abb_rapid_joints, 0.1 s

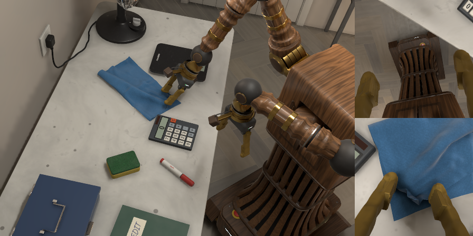R joints 160 13 -21 130 45 4 -48, 414 -408 776, 44 -18 -88, -38 -92 0, 45. L joints 120 1 86 74 119 95 -106, 426 -62 919, 0 0 -100, 0 -100 0, 100. Torso joints 166. Camera 1096 444 1965, -42 -48 -77, -82 56 10
T_ROB_R: MoveAbsJ [160.3,13.4,-20.8,130.3,44.8,4.4,-48.3], vmax, fine, tool0;
T_ROB_R: g_MoveTo 44.5;
T_ROB_L: MoveAbsJ [120.3,0.9,86.3,74.4,119.1,95.0,-106.2], vmax, fine, tool0;
T_ROB_L: g_MoveTo 100.0;
Set_torso [165.6];

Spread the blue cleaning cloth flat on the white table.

T_ROB_R: MoveAbsJ [160.5,13.3,-20.7,130.4,44.9,4.4,-48.3], vmax, fine, tool0;
